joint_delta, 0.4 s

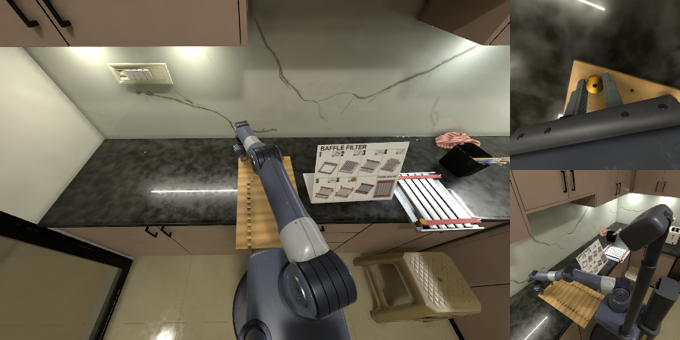R joints -18 90 13 0 77 -17, 712 217 23, 0 0 -100, 58 -81 0, 25. Torso joints 575. Base. Head 0 52. Camera 18 154 786, 62 0 -78, 0 -100 0

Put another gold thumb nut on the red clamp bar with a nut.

R500487512500501500475 B500500500 E500500
